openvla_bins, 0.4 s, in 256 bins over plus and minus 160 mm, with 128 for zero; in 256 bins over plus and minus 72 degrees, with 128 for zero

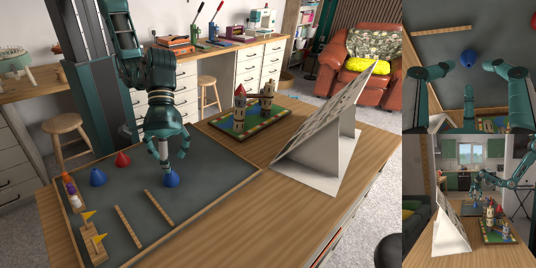R -88 66 580, 2 83 56, -5 -55 83, 56, tips 0 -37 153, 31 18 152, -31 18 152. Base. Camera 470, -2 -83 -56

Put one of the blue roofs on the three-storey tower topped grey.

129 132 131 128 128 128 97 128 128 128 128 128 128 128 128 128 128 128 128
